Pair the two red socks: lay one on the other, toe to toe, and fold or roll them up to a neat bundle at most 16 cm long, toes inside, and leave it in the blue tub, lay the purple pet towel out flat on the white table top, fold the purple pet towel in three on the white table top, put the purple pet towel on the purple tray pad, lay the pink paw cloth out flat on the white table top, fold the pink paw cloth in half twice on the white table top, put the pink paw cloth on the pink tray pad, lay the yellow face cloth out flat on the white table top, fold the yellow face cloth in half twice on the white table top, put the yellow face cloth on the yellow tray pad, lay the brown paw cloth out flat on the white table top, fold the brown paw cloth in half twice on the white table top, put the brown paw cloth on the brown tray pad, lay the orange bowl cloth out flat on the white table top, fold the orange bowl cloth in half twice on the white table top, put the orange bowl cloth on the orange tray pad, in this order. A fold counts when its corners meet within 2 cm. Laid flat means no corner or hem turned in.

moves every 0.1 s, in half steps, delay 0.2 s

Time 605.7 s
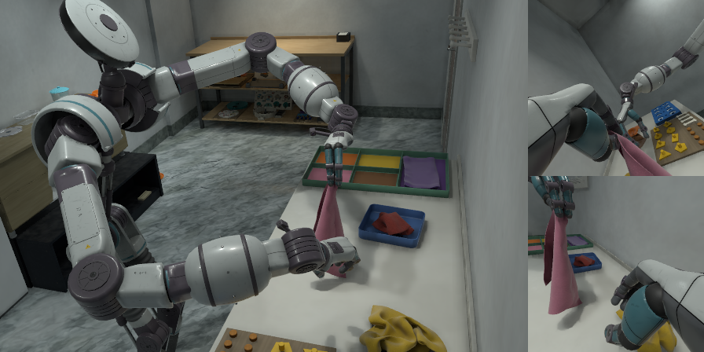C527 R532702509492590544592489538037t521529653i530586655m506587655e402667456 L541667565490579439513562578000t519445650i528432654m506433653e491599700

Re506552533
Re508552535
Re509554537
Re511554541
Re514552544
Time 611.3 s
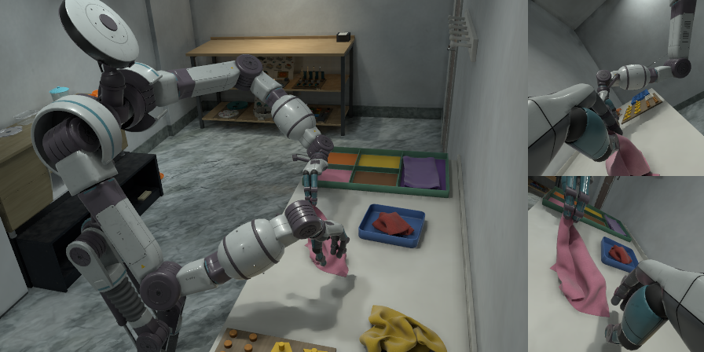C527 R536729559506599508569490572037t521529653i530586655m506587655e414719521 L527716624490579439513562578000t519445650i528432654m506433653e472626737

R493512528506468499500
R491512528504470499500
R489514528504470499500
R490510526504468497500
R491510528506468497500
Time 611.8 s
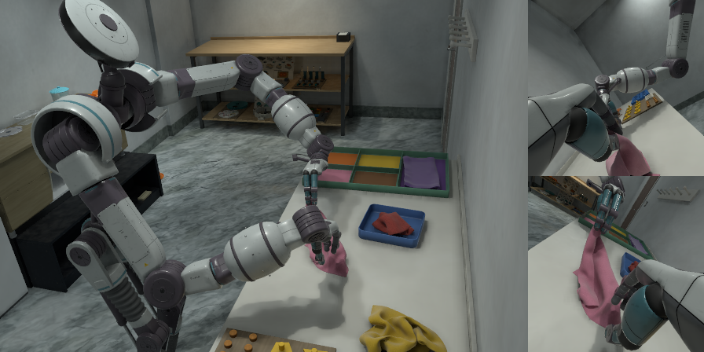C527 R533733567505599513546486587038t521529653i530587655m506587655e418717521 L527716624490579439513562578000t519445650i528432654m506433653e472626737

R491512528506470497500
R493512528504470499500t500499500i500501500m500501500
R492512526504470499500
R492510524504474499500e521484494
R493510519502480500500e515484483
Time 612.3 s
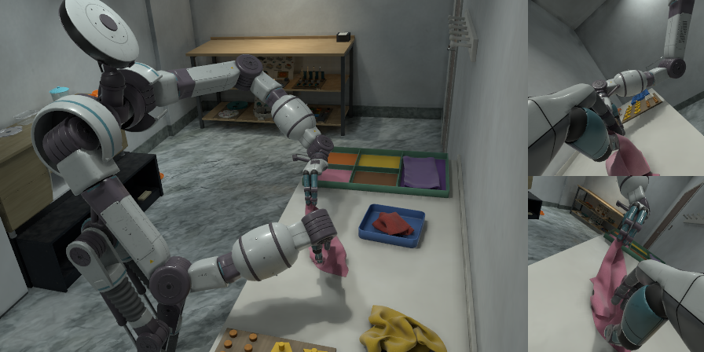C527 R531735574503598518519481596039t521529653i530588655m506588655e423714523 L527716624490579439513562578000t519445650i528432654m506433653e472626737

R496504513502484500500
R497502507e509490492
hold
hold
hold
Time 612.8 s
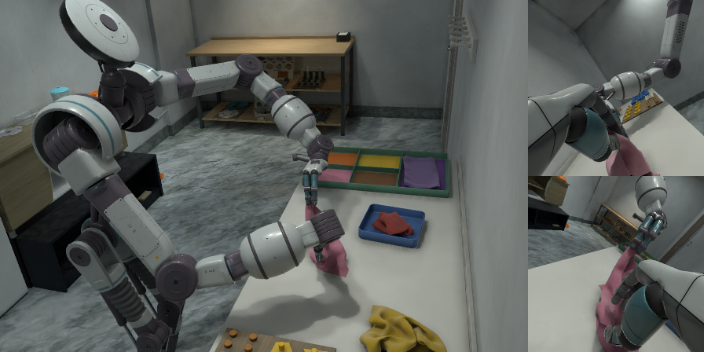C527 R529737578500598521505479598040t521528653i530588655m506588655e426712520 L527716624490579439513562578000t519445650i528432654m506433653e472626737

R494494503500506500500 L508500501
R489486508498512500500i500499500m500499500 L517500503500502500500
R480482512498518500500 L525502504500504500500
R474480517498524500500t501500500 L531504503500506500500
R471482521498528500500 L537504502500506500500e526502465
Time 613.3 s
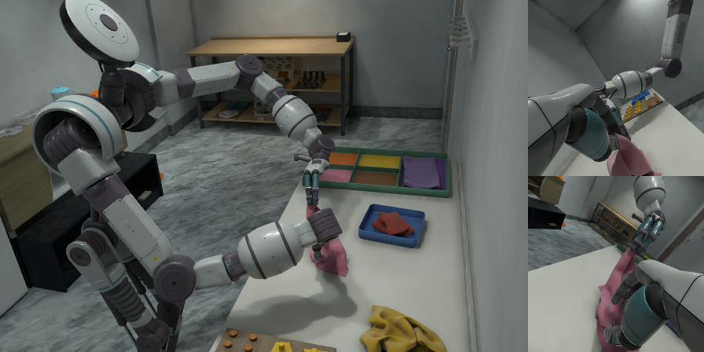C527 R528735579501598520511480597040t521528653i530588655m506588655e422714519 L529716624489579439513562578000t519445650i528432654m506433653e474627735

R470484526496530501500i500499500 L538504499500506500500
R470490526496530501500t500501500 L540508499500506500500
R468496528498530500500m500499500 L540510497502508500500
R469502530498530500500 L540510495502508500500
R467504532498530500500t500501500 L539510493500506500500
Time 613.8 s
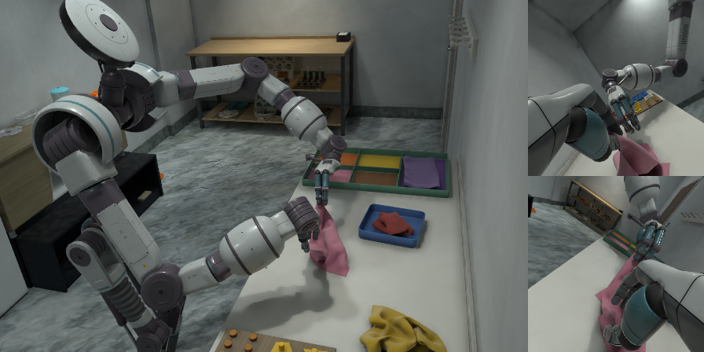C527 R520731585506599516536484592038t522528653i530587655m506587655e410721520 L539718625486578440518562576000t519445650i528432654m506433653e481629725

R469506532498528500500 L535512494500506500500
R471508530498524500500 L533514494500506498500
R478508524498520500500 L528510495500504498500
R483510517498516500500 L520508497
R492506510 L512506498502502500500
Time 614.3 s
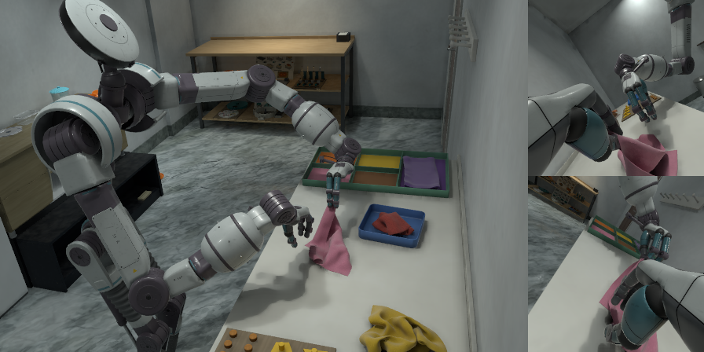C527 R512733593508599512558485580037t522529653i530586655m506587655e399728526 L548721623482578441523562575000t519446650i528432654m506433653e486634714

R497502505 L504502499
hold
hold
hold
hold
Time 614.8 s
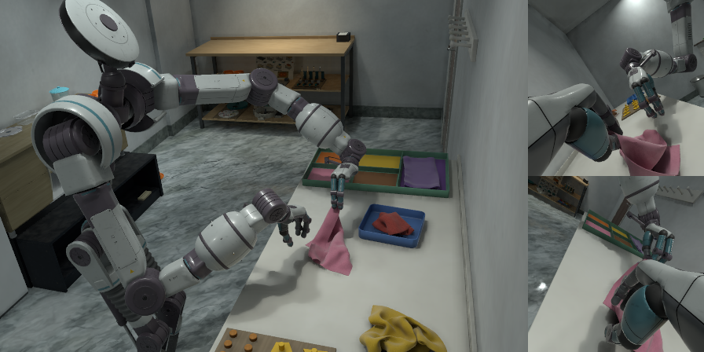C527 R511734594509599511562486577037t522529653i530586655m506587655e398729527 L550722623481579441524561575000t519446650i528432654m506433653e487635712

R502502510498502502500
R506506521t500501500i500499500m500499500
R508512533498502502500
R510516537496504503500 L502500502
R513516540494504503500 L504498501
R515518540494504503500t500501500i500499500m500499500 L504498501
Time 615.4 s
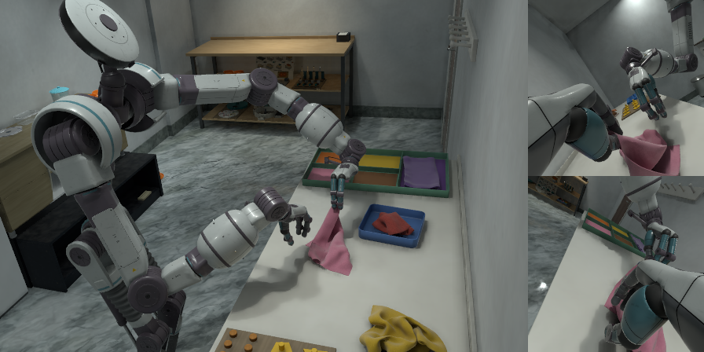C527 R512736599507599510564488576036t522530653i530586655m506586655e400729532 L550722623482579441524561575000t519446650i528432654m506433653e487635712

R515520538496504503500 L504498501
R514520534496504503500 L504498501
R517518529496504503500 L507496503
R519518527496506503500t500501500i500499500 L507496505
R520518521496506503500 L507498505
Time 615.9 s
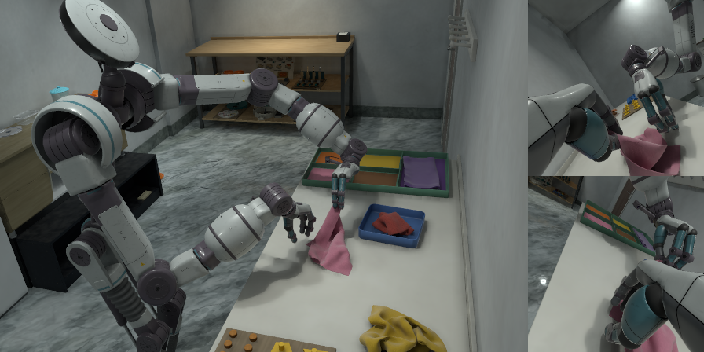C527 R516741609504600505567493574034t522531653i530585655m506585655e405729540 L551721623482579441524561575000t519446650i528432654m506433653e487635711

R522518519496504503500m500499500 L509496505
R527516514t500502500i500498500 L513494506
R534518508t500506499i500496499m500497499 L516492507
R535518502t499500500i500499500m500499500 L514494508
R530520499500500498500t499500500i500501500 L509496505
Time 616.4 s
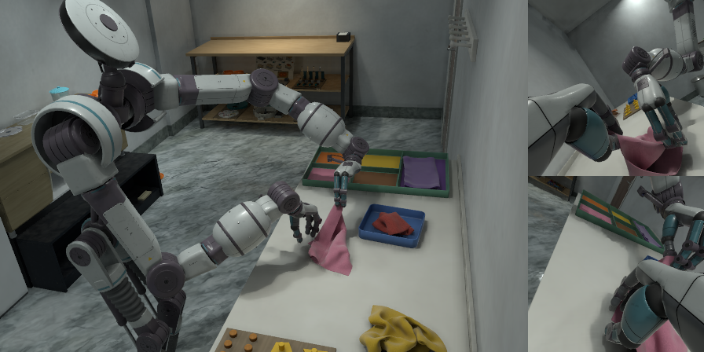C527 R522746613501600503569497572031t522532653i530583655m506584655e410727545 L554720625482579441524561575000t519446650i528432654m506433653e488636710

R519520495
R509516492 L502500500
R503508495
R502506498
Rt499499500
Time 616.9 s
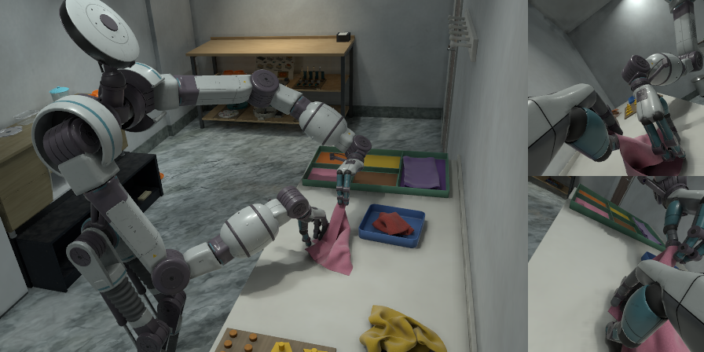C527 R527750613502600503569497572029t522534653i530583655m506583655e412726546 L556719626482579441524561575000t519446650i528432654m506433653e488636709

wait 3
Rt498499501
L502500500
Rt498498501
hold
L502500500
hold
R500504498t497498500
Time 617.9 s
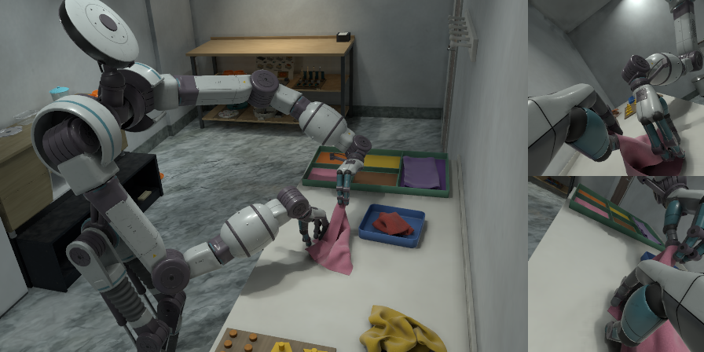C527 R527750613502600502569497572030t522533653i530583655m506583655e412726546 L556719626482579441524561575000t519446650i528432654m506433653e488636709

R502498500
R504494501
R507490505t499499500
R512490508t501500500
R520496511t502501500
R524500512
R524502512
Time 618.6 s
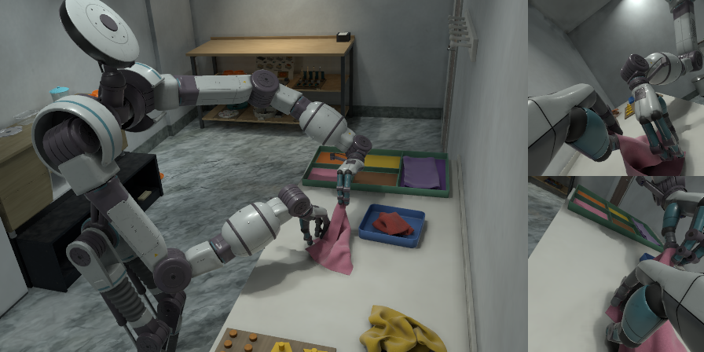C527 R530748614502600503569497572031t520532653i530583655m506583655e415725547 L556719626482579441524561575000t519446650i528432654m506433653e488636709

R518502509
R509504505
R502510502
R500512500
R500512500
